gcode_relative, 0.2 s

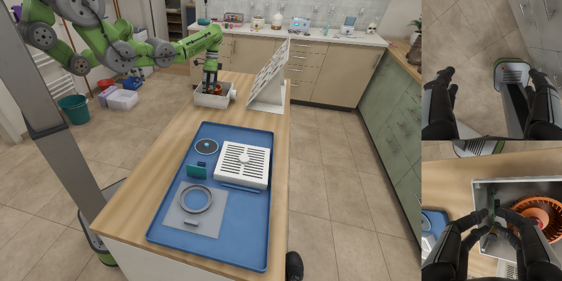R 564 -184 78, -23 -15 -96, 80 54 -28, 10, tips 18 -12 147, 18 13 146, -18 14 146, -18 -13 147. L 373 268 56, 0 0 -100, 0 -100 0, 126, tips 18 74 147, 18 -74 147, -18 -74 147, -18 74 147. Base. Camera -90 -942 581, 51 58 -64, 76 -65 1

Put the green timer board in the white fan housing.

T1 G91 G1 X0.9 Y0.7 Z-0.9 A1.5 B-1.8 C0.0 S1.1
T1 M100 (thumb) 0.0 4.4 0.0
T1 M100 (index) 0.0 -3.9 0.1
T1 M100 (middle) 0.0 -4.0 0.1
T1 M100 (ring) 0.0 3.8 0.1
